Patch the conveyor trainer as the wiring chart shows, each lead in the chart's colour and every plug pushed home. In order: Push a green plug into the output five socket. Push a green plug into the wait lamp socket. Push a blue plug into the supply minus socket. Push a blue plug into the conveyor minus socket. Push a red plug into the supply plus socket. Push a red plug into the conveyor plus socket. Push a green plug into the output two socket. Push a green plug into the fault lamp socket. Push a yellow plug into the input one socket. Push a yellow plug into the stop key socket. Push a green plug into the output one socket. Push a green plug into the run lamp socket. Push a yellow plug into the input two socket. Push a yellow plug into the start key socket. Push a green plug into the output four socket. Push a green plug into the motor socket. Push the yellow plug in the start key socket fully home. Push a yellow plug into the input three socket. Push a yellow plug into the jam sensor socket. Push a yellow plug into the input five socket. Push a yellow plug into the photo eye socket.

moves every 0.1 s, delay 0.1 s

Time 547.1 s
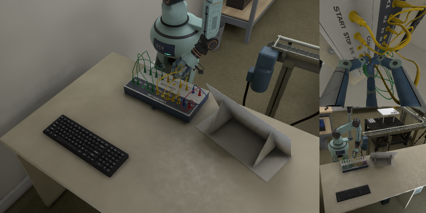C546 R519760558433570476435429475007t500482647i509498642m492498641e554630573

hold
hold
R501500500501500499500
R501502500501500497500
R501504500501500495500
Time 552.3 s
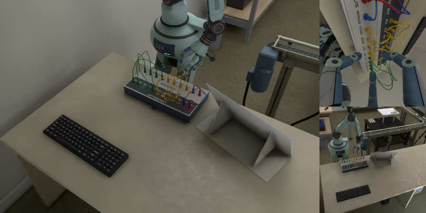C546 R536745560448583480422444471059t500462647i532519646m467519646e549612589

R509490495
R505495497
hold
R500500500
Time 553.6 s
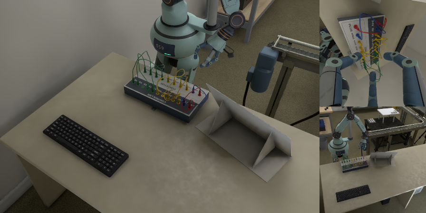C546 R552726542444580479425440472059t500462647i532519646m467519646e549609594

R505486485
R503493492
hold
R500500500
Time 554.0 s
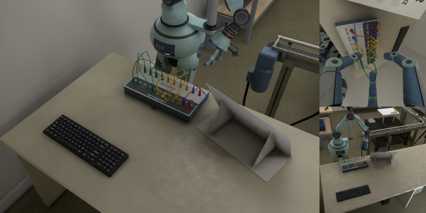C546 R554720537443580479425440472059t500462647i532519646m467519646e549609594

hold
hold
hold
hold
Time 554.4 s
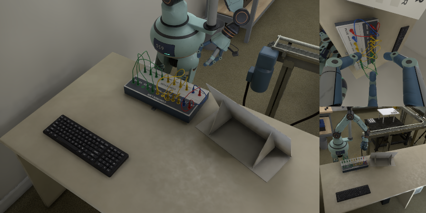C546 R554720537443580479425440472059t500462647i532519646m467519646e548609594

hold
hold
hold
hold
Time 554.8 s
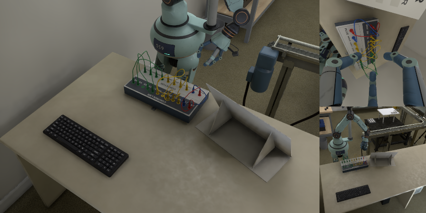C546 R554720537443580479425440472059t500462647i532519646m467519646e549609594

done
